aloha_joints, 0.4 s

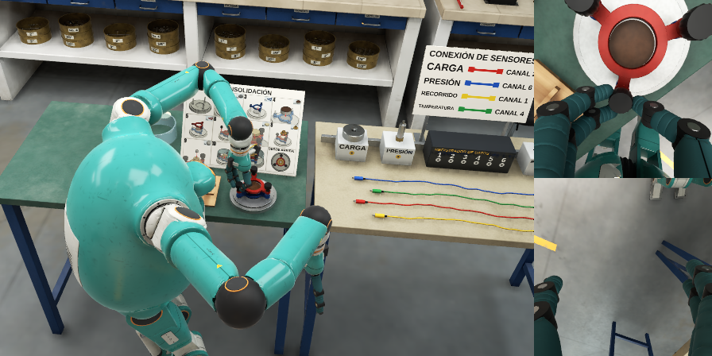R joints 65 110 -54 130 107 -81 -52, 296 -383 162, 0 0 -100, 0 100 0, 126, tips 0 -75 146, 12 74 147, -12 74 147. L joints 84 53 -72 128 -92 90 18, 318 110 84, 0 4 -100, 25 -97 -3, 15, tips 0 17 145, 12 -18 147, -12 -13 145. Torso joints 485. Base. Camera -185 -1083 1260, 34 67 -66, 91 -42 4
[1.474, 0.918, -1.255, 2.242, -1.612, 1.567, 0.308, 0.12, 0.000, 0.017, 0.145, 0.012, -0.018, 0.147, -0.012, -0.013, 0.145, 1.128, 1.928, -0.945, 2.265, 1.870, -1.414, -0.903, 1.00, 0.000, -0.075, 0.146, 0.012, 0.074, 0.147, -0.012, 0.074, 0.147, 0.485, 0.000, 0.000, 0.000]

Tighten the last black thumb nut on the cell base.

[1.470, 0.924, -1.247, 2.228, -1.603, 1.567, 0.365, 0.15, 0.000, 0.019, 0.145, 0.012, -0.020, 0.147, -0.012, -0.015, 0.146, 1.128, 1.925, -0.945, 2.263, 1.869, -1.416, -0.902, 1.00, 0.000, -0.075, 0.146, 0.012, 0.074, 0.147, -0.012, 0.074, 0.147, 0.485, 0.000, 0.000, 0.000]
